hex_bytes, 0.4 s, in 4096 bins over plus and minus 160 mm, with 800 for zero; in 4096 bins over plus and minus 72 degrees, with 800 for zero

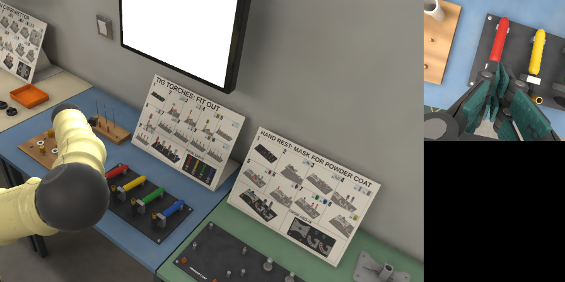R -302 879 893, 18 95 26, 82 0 -58, 2. Base. Camera 1026, 6 64 76, 100 -10 0

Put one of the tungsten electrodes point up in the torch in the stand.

7FB808820800800800FFF800800800
